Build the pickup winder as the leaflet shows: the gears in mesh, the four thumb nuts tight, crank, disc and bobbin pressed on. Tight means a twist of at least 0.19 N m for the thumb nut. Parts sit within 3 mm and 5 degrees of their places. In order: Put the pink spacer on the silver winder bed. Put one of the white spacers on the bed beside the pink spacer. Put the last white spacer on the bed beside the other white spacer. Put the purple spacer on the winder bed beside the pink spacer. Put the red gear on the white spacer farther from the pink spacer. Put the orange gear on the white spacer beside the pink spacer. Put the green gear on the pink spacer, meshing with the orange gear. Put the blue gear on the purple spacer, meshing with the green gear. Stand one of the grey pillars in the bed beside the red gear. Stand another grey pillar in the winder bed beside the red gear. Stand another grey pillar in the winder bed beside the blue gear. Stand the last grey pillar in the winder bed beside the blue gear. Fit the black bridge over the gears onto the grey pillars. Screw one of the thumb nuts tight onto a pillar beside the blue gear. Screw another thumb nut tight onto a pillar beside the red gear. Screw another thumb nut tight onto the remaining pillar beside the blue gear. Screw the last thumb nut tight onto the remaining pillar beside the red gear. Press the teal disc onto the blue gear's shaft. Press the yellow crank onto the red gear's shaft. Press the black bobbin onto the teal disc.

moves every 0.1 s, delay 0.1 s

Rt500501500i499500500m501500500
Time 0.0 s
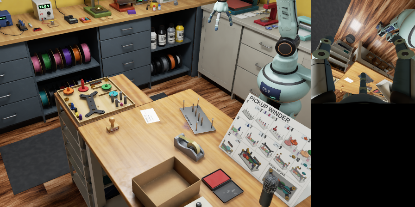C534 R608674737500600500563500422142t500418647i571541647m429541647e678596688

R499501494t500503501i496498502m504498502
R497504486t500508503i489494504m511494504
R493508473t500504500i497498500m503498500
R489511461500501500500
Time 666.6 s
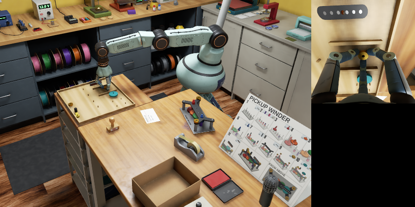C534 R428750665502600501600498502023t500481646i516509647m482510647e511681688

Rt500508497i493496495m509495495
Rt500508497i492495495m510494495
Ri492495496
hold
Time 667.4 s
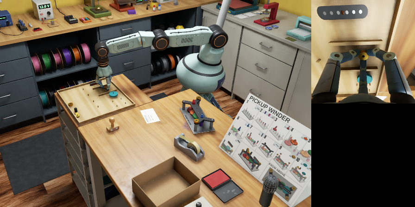C534 R428750665502600501600498502020t500483646i516509646m483510646e511681688

R500496500
R500493500t500509496
R500491500i490494495m512493494
R500491500i489494495
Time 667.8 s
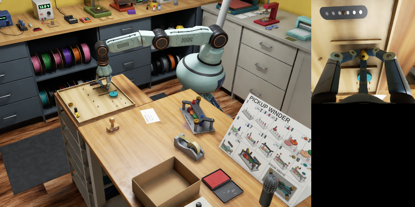C534 R428747665501600501600499502020t500483646i516509646m484510646e511680688

R500490500
R500492500t500509496m512492494
R500496500i488494494
R500499500m513492493
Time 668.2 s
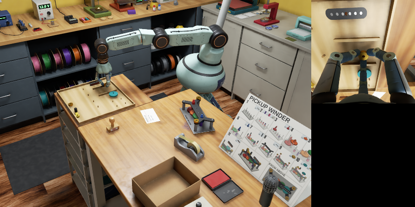C534 R428744665501600501600499502020t500483646i516509646m484510646e511679688

Rt500510495
hold
R503496498499499500500
R508491496
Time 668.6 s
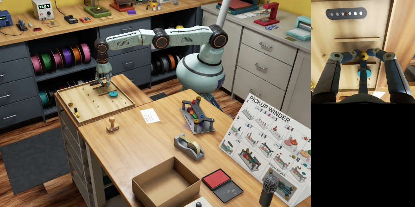C534 R428744665502600501600498502020t500484646i516510646m484510646e511679688

R515481492500498500500
R521473487500496500500
R526468484500495500500
R529466484500496500500
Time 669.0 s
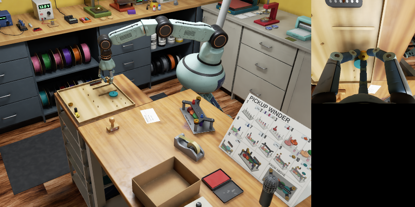C534 R435735661501600501600499506020t500484646i516510646m484510646e516660685

R531473481500495500500
R534486475500493499500
R537495471501493499500
R540496469501493499500
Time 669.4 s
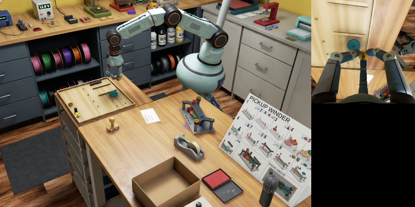C534 R452726650501600501599499516020t500484646i516510646m484510646e529638678

R541496469500492500500
R539496469500492500500
R538497469500492499500
R537497470500493499500
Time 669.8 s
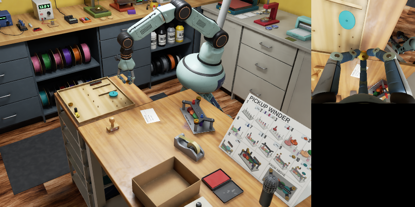C534 R469725637501600502596499528020t500484646i516510646m484510646e541629671

R538497470500493499500
R539496470500492499500
R538497470500492500500
R538498470500492500500
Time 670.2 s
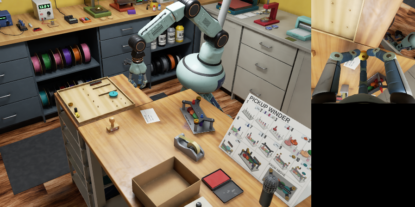C534 R484724626501600502593499537020t500484646i516510646m484510646e549625667

R538498470500493499500
R538498469499493499500
R537499470499492499500
R538499469500492500500m514493493
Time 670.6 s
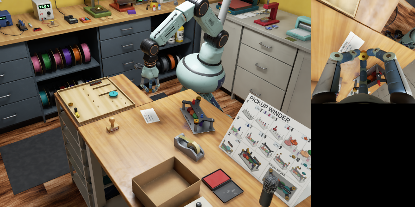C534 R503723611501600501587499549020t500484646i516510646m484510646e561621660

R538499469500493500500
R538498470500493499500
R538498471500492499500
R537499470500492500500
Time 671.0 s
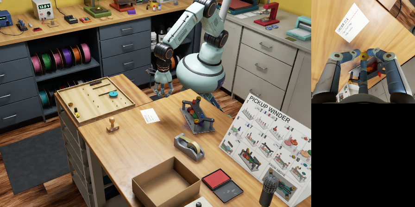C534 R517722599501600502582498557020t500484645i516510646m484511646e568621656

R538500471499492500500
R539502475499492499500
R539503478500492499500
R539503479500492500500
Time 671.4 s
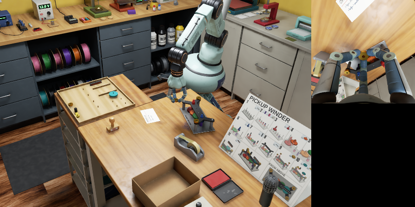C534 R536723587500600502573498568020t500484645i516509646m484511646e578622651

R539502479500492500500
R540500479500492500500
R540500479499492499500
R540501479499492499500
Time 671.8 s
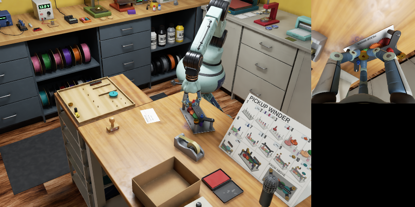C534 R551723579500600502566499575020t500484645i516509646m484511646e585622648

R541502479500491500500
R542502479500491500500
R534502482500494499500
R520504489500497499500i488495494m513491493
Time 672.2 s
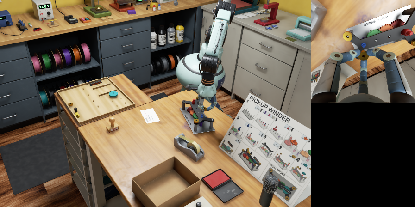C534 R569724570500600502556499583020t500484645i516510646m484511646e593625644

R510507493
R508507494
R508507495
R509507495
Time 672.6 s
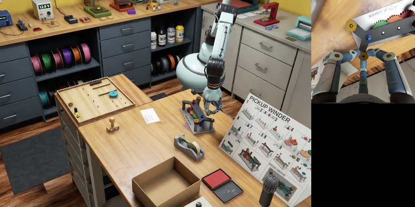C534 R574727567500600502554498584020t500484645i515510646m484510646e595628642

R507505496
hold
hold
R500500500
hold
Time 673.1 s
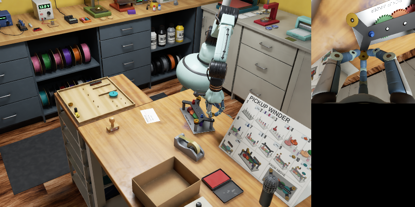C534 R576729566500600502554498584020t500484645i515510646m484510646e596629641

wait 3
R501502500
R502504501
R502505501i489494495m514493493
R502505501
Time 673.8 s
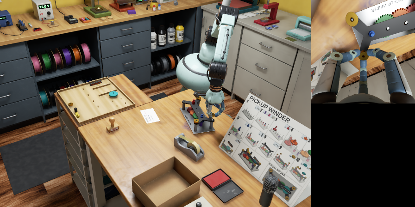C534 R577730566500600502554498584020t500484645i515510646m484510646e597629640

R501505501
R500505501
R500504501
R500503500
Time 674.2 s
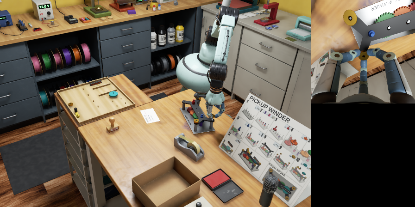C534 R577732566500600502554498584020t500484645i516510646m484511646e597630640

R500503500
R500503500
R500503500
R500503500
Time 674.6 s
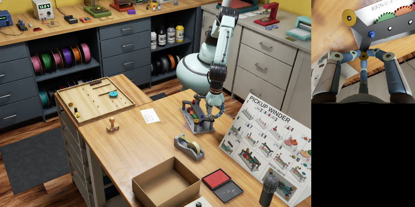C534 R577733566500600502554498584017t500485645i515509646m486510645e597630640

hold
hold
hold
hold
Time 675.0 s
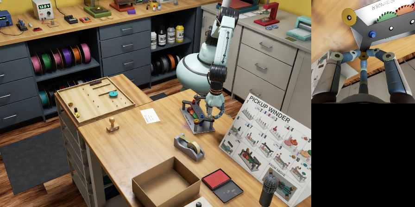C534 R578734566500600502554498584017t500485645i515509646m486510645e597631639

hold
Rt501508496i489495494m511492494
hold
hold
R499499502
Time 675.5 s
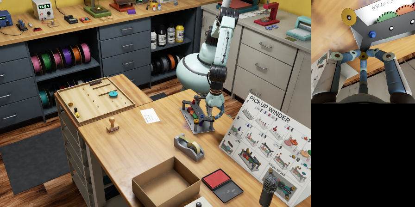C534 R578734566500600502554498584017t500485645i514509645m485510646e597631639

R499500502500502500500
R499500501500512501500
R499500501500524501500t501509496i491495496m512494494
R500499501500538501500
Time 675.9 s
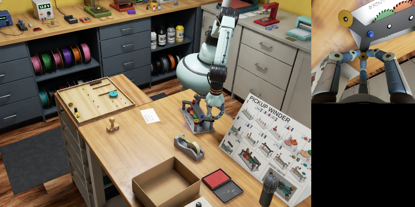C534 R578734566500600502564499577017t500485645i513509645m485510646e597631639

R500499501500549501500
R500500501500554501500
R499500501501556501500
R499500501501555501500
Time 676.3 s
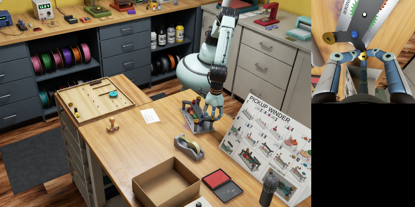C534 R578734566500600502599500516017t500485645i514509645m485510646e597630640

R500500500500555501500
R500500500500554501500
R499500500500554501500
R499500500500555501500
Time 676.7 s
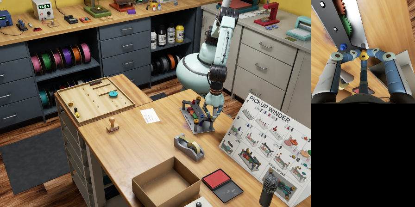C534 R578734566500600502579501438017t500485645i515509646m486511645e597631639

R500500500500554501500t501508496i488495494m510491494
R500499500500554501500
R499499500500554501500
R499499500500555501500
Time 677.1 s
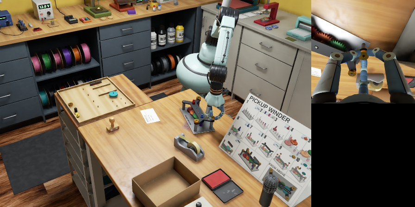C534 R578734566501600502499502400017t500485645i515509646m486510645e597631640

R499499500500555501500
R499499500500555501500
R499499500500555501500
R499499500500554501500
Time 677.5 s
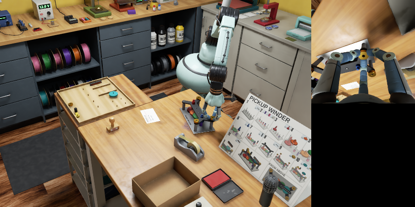C534 R578734566501600502434502425017t500484645i515509646m486510645e597630640

R498499500500555501500t501510496i488496495m509492495
R498499500500555501500t501510496
R499500500500555501500t501510495i488497495m509493495
R499500501500554501500
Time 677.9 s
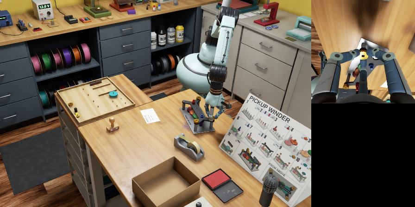C534 R578734566501600501400501497017t500484646i515508645m486509645e597630640

R499500501501555501500
R498499501501555501500
R498499501500554501500
R498499501500555501500
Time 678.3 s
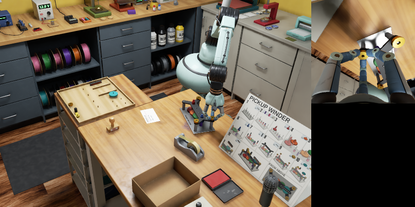C534 R578734566501600501438499578017t500484646i514509645m485508646e597630640

R499499501500552501500
R499499501501543501500
R499499501501531501500t501511495i491495495
R499499501500517501500
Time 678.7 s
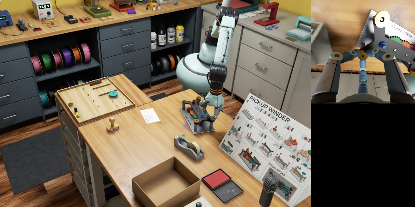C534 R578734566500600502497498600017t500484646i513509645m484508646e597631639

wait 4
Rt501505498i495497498m506497498
Rt500501500i499500500m501500500
Rt500498500i502501500m498501500
Rt500496500i504502500m497502500
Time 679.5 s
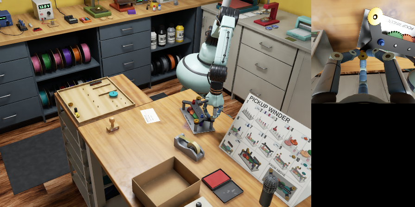C534 R578734566500600501502499600019t500483646i514509646m483509647e597630640

Rm497502499
hold
Rt500498500i502501500m499501500
Rt500498500i502501500
Ri502501501m499501501
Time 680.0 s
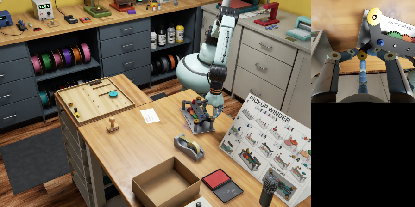C534 R577734566500600501502499600029t500478646i519511646m480511646e597630640

Rt500498501i502501501
hold
Rt500499500i501500500
Ri501500500
R500500500500495499500
R500500500500484499500
R500500500500471500500
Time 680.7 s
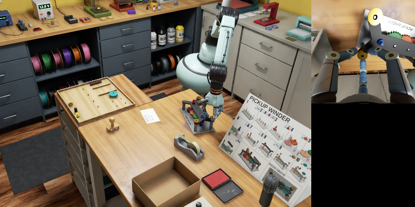C534 R577734566500600501499499600031t500476646i520512647m479512647e597630640

R500500500500459500500
R500500500500451499500
R500500500501449499500
R500500500500449499500
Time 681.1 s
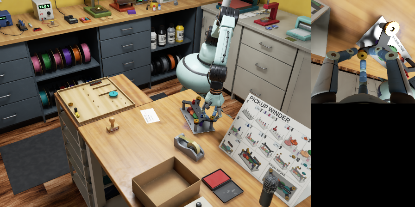C534 R577734566500600502445499584031t500476646i521512647m479512647e597630640

R500500500500450499500
R500500500500449499500
R500501500500449499500
R500501500500448499500
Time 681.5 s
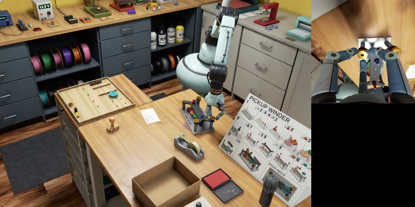C534 R577734566500600502403499523031t500476646i521512647m479512647e597631640

R500500500500448499500
R500500500500448499500
R500500500500449500500
R500500500500449500500
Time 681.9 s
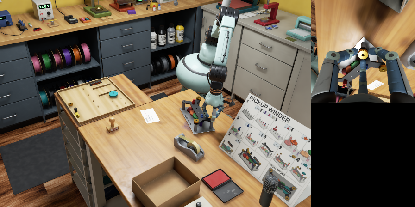C534 R577734566500600502415501448031t500476646i521512647m479512647e597630640

R500499500501449499500
R500500500501449499500
R500500500500449499500
R500500500500449499500
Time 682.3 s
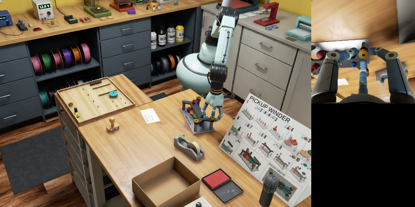C534 R577734566499600502474502403031t500476646i521512647m479512647e597630640

R500500500500449499500
R500500500500448499500
R500500500500449500500
R500500500500449500500
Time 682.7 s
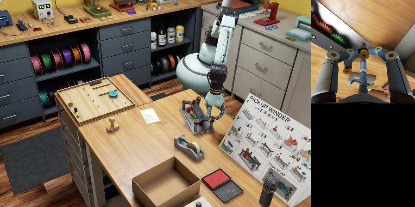C534 R577734566500600501557501418031t500476646i521512647m479512647e597630640

R500500500500449499500
R500500500500448499500
R500500500500449499500
R500500500500450500500
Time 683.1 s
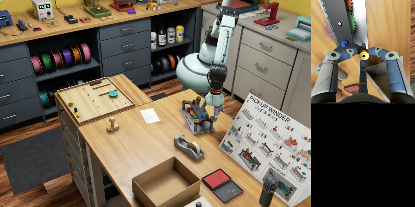C534 R577734566500600501596500472031t500476646i521512647m479512647e597630640

R500500500500449500500
R500500500501448499500
R500500500501449499500
R500501500500454499500
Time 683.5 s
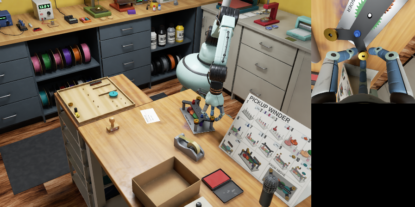C534 R577734566500600501589499545031t500476646i521512647m479512647e597630640

R500500500500465500500
R500500500500478500500
R500500500500490500500
R500500500
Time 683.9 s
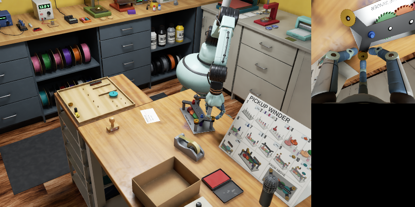C534 R577734566500600502552499586031t500476646i521512647m479512647e597630640

hold
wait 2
Rt500504500i496497500m505497500
hold
Rt500504500i496497500
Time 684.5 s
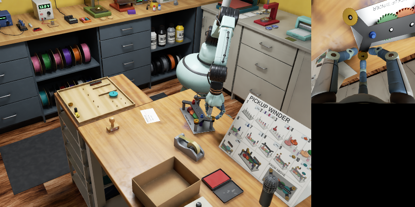C534 R577734566500600502551499586028t500478646i519511647m481511647e597630640

Rt500504500i496498500m500500499
Rt500501499i498499499m504498498
Rt500504498i494497497m509495496
Rt500506497i492495495m512493495
hold
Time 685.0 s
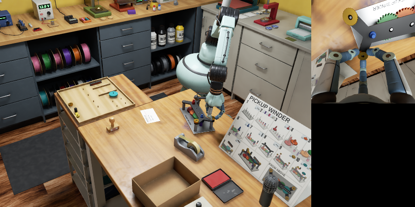C534 R578734566500600502551499586021t500481646i515508646m483510647e597630640

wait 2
Rt500507497i491495496m513493494
R500500500500502500500t500508496i489494494m514492493
R500500500500511500500t500509496
R499500500500522500500t500507497i491495495m512493494
R499500500500535500500t500505498i492497497m509493496
